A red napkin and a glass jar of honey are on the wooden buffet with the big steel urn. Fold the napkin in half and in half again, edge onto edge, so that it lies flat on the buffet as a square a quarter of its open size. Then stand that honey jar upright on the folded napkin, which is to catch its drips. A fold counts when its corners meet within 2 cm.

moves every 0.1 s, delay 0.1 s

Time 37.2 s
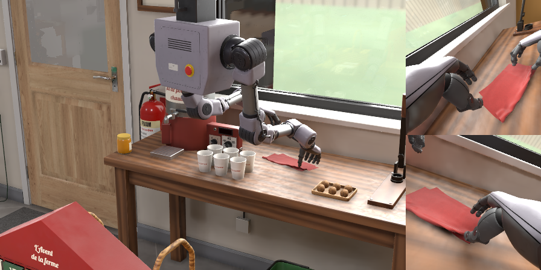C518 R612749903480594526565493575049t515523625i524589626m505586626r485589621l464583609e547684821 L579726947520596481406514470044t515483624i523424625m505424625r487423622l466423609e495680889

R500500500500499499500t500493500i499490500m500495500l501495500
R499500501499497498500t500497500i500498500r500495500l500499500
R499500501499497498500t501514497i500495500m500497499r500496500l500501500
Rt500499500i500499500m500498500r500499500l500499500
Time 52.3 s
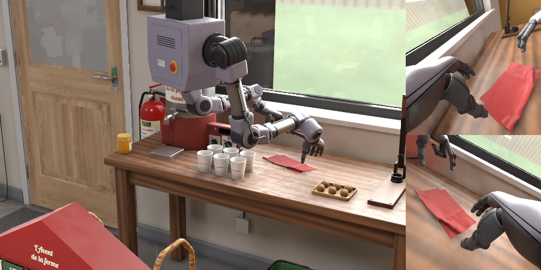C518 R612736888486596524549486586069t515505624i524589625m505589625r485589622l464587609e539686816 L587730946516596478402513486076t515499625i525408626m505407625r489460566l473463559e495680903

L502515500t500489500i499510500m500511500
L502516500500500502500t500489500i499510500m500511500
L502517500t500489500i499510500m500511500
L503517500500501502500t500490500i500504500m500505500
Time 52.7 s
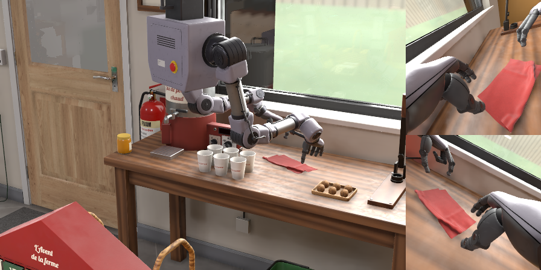C518 R612736888486596524549486586069t515505624i524589625m505589625r485589622l464587609e539686816 L588736946513597478401510486053t515488625i524419626m505420625r489460566l473463559e497679904

L503518500t500498500i500505500m500505500
L503517500500501502500t500497500i500504500m500503500
L502518500i500503499m500502499
L502517500499501502500t500489498i500506499m500505499r500500498l500499498
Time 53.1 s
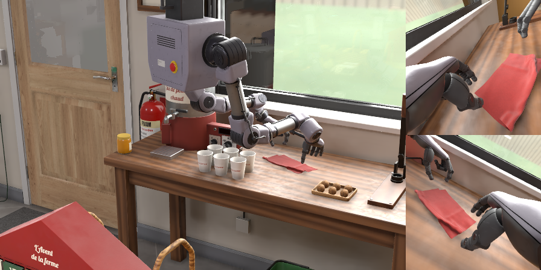C518 R612736888486596524549486586069t515505624i524589625m505589625r485589622l464587609e539686816 L589743946511597477401508488041t515482625i523426626m505426625r489460566l473463559e500676907

L502515500t500499500i500501500m500501500r500501500l500499500
L503513500500500501500m500500501
L502512500500500501500r500500501
L501510499i500499500m500499500
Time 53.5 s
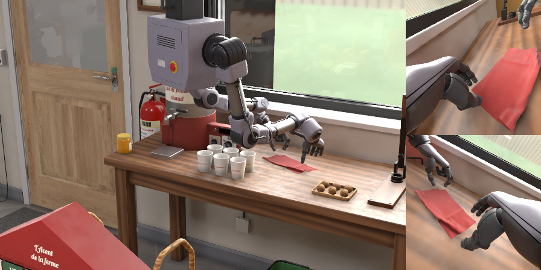C518 R612736888486596524549486586069t515505624i524589625m505589625r485589622l464587609e539686816 L590750945508597476401506488037t515479625i523428626m505427625r489460566l473462559e504673910

L501506500
L501505500
hold
hold
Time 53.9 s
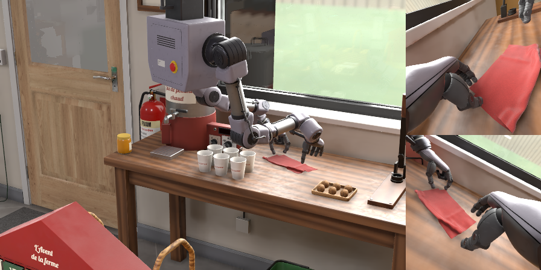C518 R612736888486596524549486586069t515505624i524589625m505589625r485589622l464587609e539686816 L590752945508597476401505489038t515480625i523427625m505427625r489460566l473462559e505672912

hold
L499500500500500501500
hold
hold
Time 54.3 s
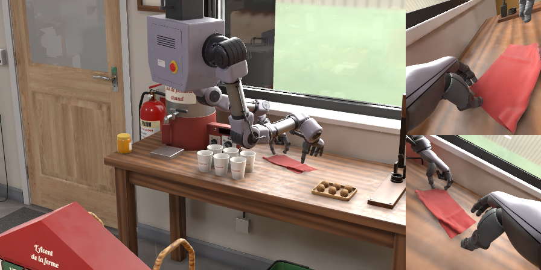C518 R612736888486596524549486586069t515505624i524589625m505589625r485589622l464587609e539686816 L590752946507597476401505488038t515480625i523427625m505427625r489460566l473462559e505672912

hold
hold
L500503500
L500507500
L500508500
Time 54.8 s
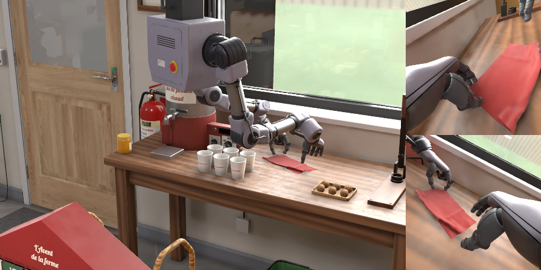C518 R612736888486596524549486586069t515505624i524589625m505589625r485589622l464587609e539686816 L590754946507597476401505489038t515480625i523427625m505427625r489460566l473462559e506671912

L500506500
L500504500
L500504500t499497500i500502500m500501500
L498504499t499495500
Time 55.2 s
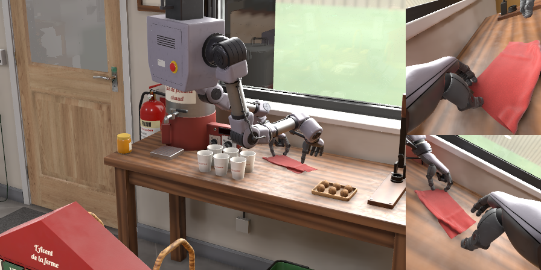C518 R612736888486596524549486586069t515505624i524589625m505589625r485589622l464587609e539686816 L590754946507597476401505489039t517481625i523427625m505427625r489460566l473462559e507669914

L496504499500499499500t499486498i500506499m500505499r500500498l500500499
L495504498501499498500t501473492i499512497m500511496r500500497l500500497
L495504498501499498500t502462486i499518495m500517494
L496503498500499498500t503469487i499516495m500516495r500500497
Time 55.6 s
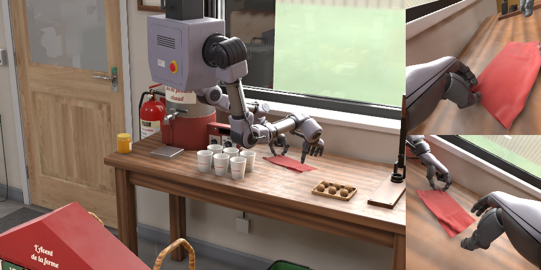C518 R612736887486596524549486586069t515505624i524589625m505589625r485589622l464587609e539687816 L589755945509597477401506487000t517453617i522441622m505441621r489460563l473462557e505672912

L496501500500499498500t501487495i499509498m500509498r500500497l500500498
L496499501500499498500t500498501i500506499m500502501l500500498
L496500500500498499500t499504503i500504500m500499502r500500497l500500498
L496500499500498498500i500505500l500499498
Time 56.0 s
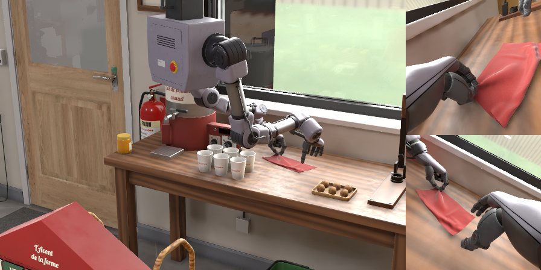C518 R612736888486596524549486586069t515505624i524589625m505589625r485589622l464587609e539686816 L587755946511597477401508486000t517452618i522440624m505444622r489460560l473462555e502674910

L497501499500499497500t499504502m500500501r500499497l500499498
L497501499t500503502m500500501r500499497l500499498
L498500500
L499497500t500503502i500500499m500499502r500501501l500500501
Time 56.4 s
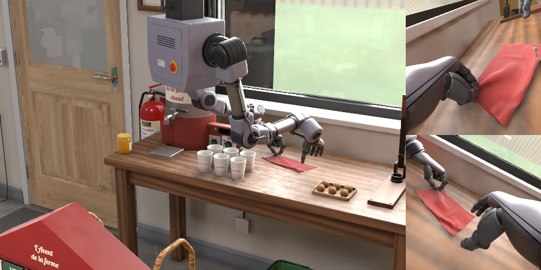C518 R612736888486596524549486586069t515505624i524589625m505589625r485589622l464587609e539686816 L587755945514596478402511485000t516457621i521443624m505443623r488459557l472461552e500676909

L499492500t499508503i500497501m500496502r500501505l500501504
L500482500t499514503i501491502m500492502r500500507l501502506
L501475499t499513502i501491501m500492501r500500507l500501506
L501480500r500500505
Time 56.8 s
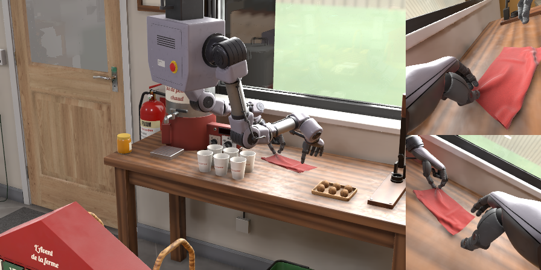C518 R612736888486596524549486586069t515505624i524589625m505589625r485589622l464587609e539686816 L586749945514596478402511485018t515469624i522436625m505436625r489460564l473463558e497678906

L500492500i500497500
hold
hold
L503505498500503501500i500501500
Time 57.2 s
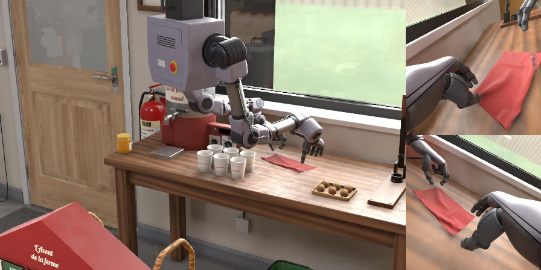C518 R612736888486596524549486586069t515505624i524589625m505589625r485589622l464587609e539686816 L586747945514596477402511485024t515472624i522433625m505434625r489460566l473462560e497678906

L506510496499505502500
L508511495499506503500
L506511496499506503500
L503510497499504502500
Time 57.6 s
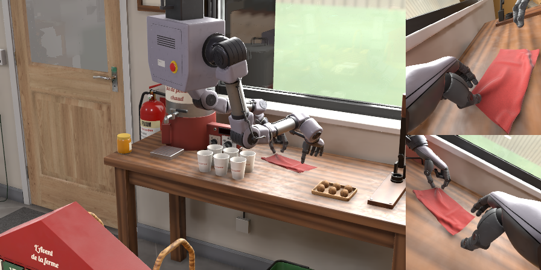C518 R612736888486596524549486586069t515505624i524589625m505589625r485589622l464587609e539686816 L589751943509597475401507493024t514473624i522434625m505434625r489460566l473462560e503674910

L500508499
L497506498
L495504497
L495503496
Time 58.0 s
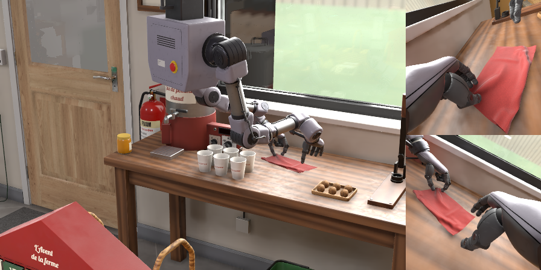C518 R612736888486596524549486586069t515505624i524589625m505589625r485589622l464587609e539686816 L588754942508596475400506494024t514473624i522434625m505434625r489460566l473462560e504673911

L495503496
L497503497
L499504499t501502500i500498500m500498500
L499504499499497500500t501503500i500497500
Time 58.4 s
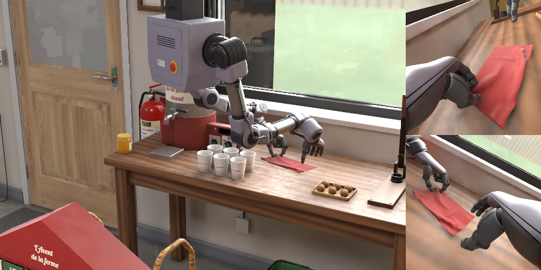C518 R612736888486596524549486586069t515505624i524589625m505589625r485589622l464587609e539686816 L587754942508596475400506494024t515472624i522434625m505434625r489460566l473462560e502674910

L497504498499494501500t500503500i500498500
L496503496499493501500t499506500i500496500m500496500
L495503496499493500500i500498500
L495503496499494500500t499509500i500495500m500493500
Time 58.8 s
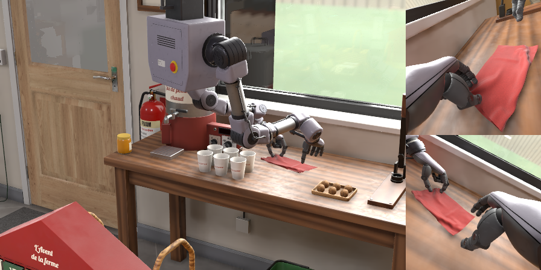C518 R613736888486596524549486586069t515505624i524589625m505589625r485589622l464587609e539686816 L586754941510596474401506485030t515475624i523430625m505430625r489460566l473462560e500676907

L496503497499494501500t500507501i500498500m500495501
L496503497499495501500t500511501i500495500m500493501
L496503497499495500500i500498500
L495504497499496500500t499511500i500495500m500492500
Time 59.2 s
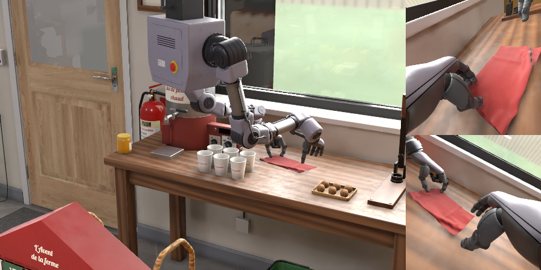C518 R613736888486596524549486586069t515505624i524589625m505589625r485589622l464587609e539686816 L585754941511596474403505477042t516482624i523426625m505424625r489460566l473462560e498678904

L496504497499496501500t499508500i500498500m500495500
L496504497499496501500t498510500i500495500m500493500
L496503496499496500500i500497500
L495504496499497500500t499511500i501494500m500492500
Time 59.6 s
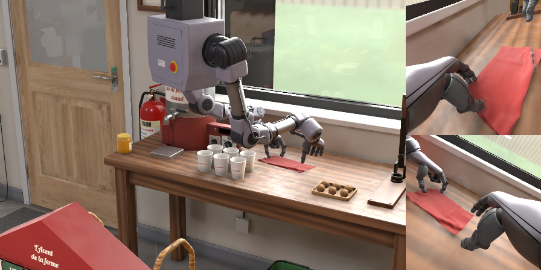C518 R613736888486596524549486586069t515505624i524589625m505589625r485589622l464587609e539686816 L584754940512596474404504472055t515489624i523421625m505418625r489460566l473462560e496679901

L495504496499497500500t499508500i500497500m500495500
L495504497t499510499i501495500m500493500
L495504496499498500500
L495504497499498500500t499509499i501494500m500493500
